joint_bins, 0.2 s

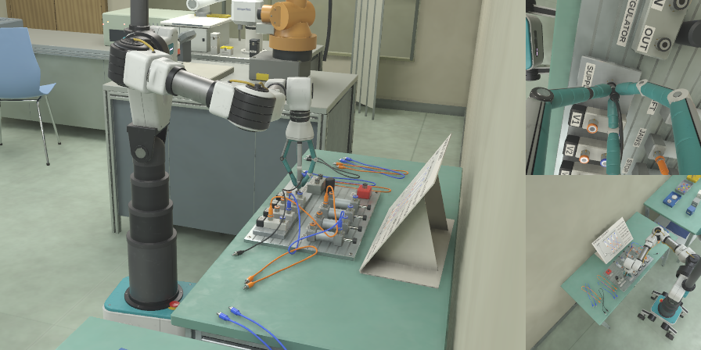R joints 84 25 -97 118 76 -85 117, 474 23 64, 3 0 -100, 93 -37 3, 7, tips 0 -9 198, 9 5 199, -9 5 199. Torso joints 344. Base. Camera 688 -1800 787, -16 92 -36, 98 19 3

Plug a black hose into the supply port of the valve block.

129 127 119 140 107 126 145 24 128 134 125 121 124 124 135 124 124 128 128 128 128
